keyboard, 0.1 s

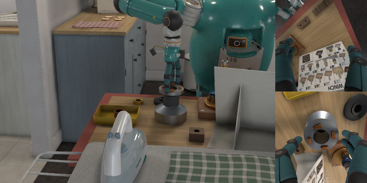R 122 471 1327, 0 100 0, 32 0 95, 97, tips 0 -57 146, 12 57 147, -12 58 147. L 629 307 1325, 0 100 0, 70 0 -72, 126, tips 0 75 145, 12 -74 147, -12 -74 147. Camera 610, 0 35 94, 100 0 0

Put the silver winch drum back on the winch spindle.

R> f4 x5
